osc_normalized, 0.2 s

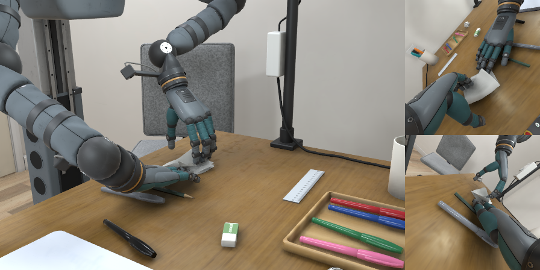R 390 -154 699, 4 24 -97, -13 96 24, 33, tips 55 104 74, 26 147 93, 4 157 97, -18 146 97, -40 123 85. L 334 11 767, -7 2 -100, -96 28 7, 81, tips 15 1 124, 21 -95 125, 4 -95 125, -12 -95 121, -28 -96 107. Camera 869 -703 1085, -54 79 -30, 83 56 -2

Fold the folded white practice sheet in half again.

[0.000, 0.000, 0.000, 0.000, 0.000, 0.000, 0.39, 0.000, 0.000, 0.000, 0.000, 0.000, 0.000, 0.000, 0.000, 0.000, 0.000, 0.000, 0.000, 0.000, 0.000, 0.000, -0.024, 0.008, -0.039, -0.009, -0.023, -0.001, -0.67, 0.000, 0.000, 0.000, 0.000, 0.000, 0.000, 0.000, 0.000, 0.000, 0.000, 0.000, 0.000, 0.000, 0.000, 0.000]
